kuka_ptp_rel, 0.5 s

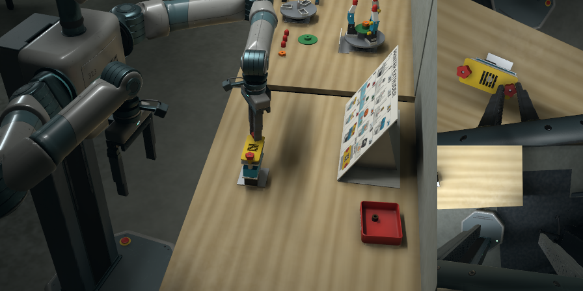R joints 114 63 -83 131 -62 104 -108, 396 -300 363, 0 0 -100, 0 -100 0, 128. L joints 89 44 -93 121 87 -87 -62, 505 203 139, 0 0 -100, -66 75 0, 25. Torso joints 760. Base. Camera 1057 -1227 1333, -34 70 -63, 92 40 -5

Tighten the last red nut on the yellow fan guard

R: PTP_REL {A1 0.52, A2 -0.22, A3 0.23, A4 -0.49, A5 0.61, A6 0.46, A7 -0.03}
L: PTP_REL {A1 1.84, A2 -0.11, A3 -1.52, A4 0.33, A5 0.61, A6 0.73, A7 -58.59}
L: GRIP(14.2)
SET_torso({t1 -5.4})
